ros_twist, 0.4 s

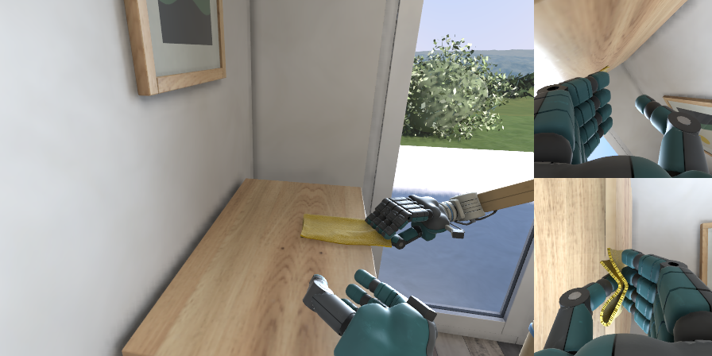R 347 -318 970, 90 41 -15, 16 0 99, 0, tips 0 -17 182, 43 8 184, 14 8 184, -14 8 184, -43 8 184. L 475 68 1061, 43 -88 -21, 79 26 55, 40, tips 0 35 181, 43 -31 184, 14 -31 184, -14 -31 184, -43 -31 184. Camera 506 472 1423, 19 -91 -38, -98 -20 0

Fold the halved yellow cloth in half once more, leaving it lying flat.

right_twist: {linear: {x: -0.048, y: 0.002, z: 0.039}, angular: {x: -0.01, y: 0.40, z: 0.02}}
right_gripper: {position: 0.000}
right_thumb: {thumb_x: 0.000, thumb_y: 0.000, thumb_z: 0.000}
right_index: {index_x: 0.000, index_y: 0.000, index_z: 0.000}
right_middle: {middle_x: 0.000, middle_y: 0.000, middle_z: 0.000}
right_ring: {ring_x: 0.000, ring_y: 0.000, ring_z: 0.000}
right_little: {little_x: 0.000, little_y: 0.000, little_z: 0.000}
left_twist: {linear: {x: -0.001, y: 0.000, z: 0.000}, angular: {x: 0.00, y: 0.00, z: 0.00}}
left_gripper: {position: 0.040}
left_thumb: {thumb_x: 0.000, thumb_y: 0.000, thumb_z: 0.000}
left_index: {index_x: 0.000, index_y: 0.000, index_z: 0.000}
left_middle: {middle_x: 0.000, middle_y: 0.000, middle_z: 0.000}
left_ring: {ring_x: 0.000, ring_y: 0.000, ring_z: 0.000}
left_little: {little_x: 0.000, little_y: 0.000, little_z: 0.000}
